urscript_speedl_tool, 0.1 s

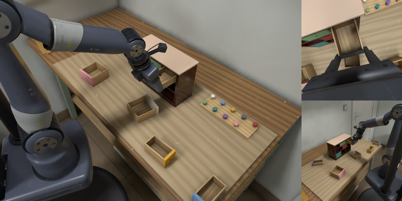R 12 573 645, 30 92 26, 66 0 -75, 73. Base. Camera 747, 1 72 69, 100 -1 0

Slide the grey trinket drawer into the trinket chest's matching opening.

speedl(in_tool([0.092, -0.004, 0.039, 0.00, 0.00, 0.00]), a=5)
rq_move(107)
set_base([0.000, 0.000, 0.00])
